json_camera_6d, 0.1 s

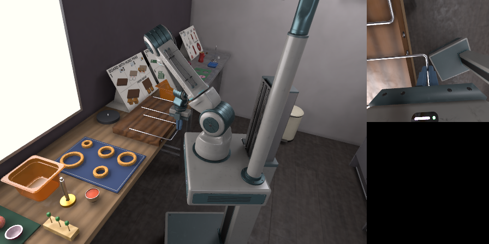R -24 30 1362, -7 83 56, 93 25 -26, 5. Base. Camera 833, 7 -83 -55
{"arm": {"position": [-0.024, 0.030, 1.362], "rotation": [0.351, -0.501, 0.791, 0.934, 0.247, -0.258], "gripper": 0.005}, "base": [0.000, 0.000, 0.000]}

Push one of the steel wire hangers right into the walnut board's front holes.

{"arm": {"position": [-0.024, 0.030, 1.362], "rotation": [0.350, -0.501, 0.791, 0.934, 0.247, -0.257], "gripper": 0.032}, "base": [0.000, 0.000, 0.000]}
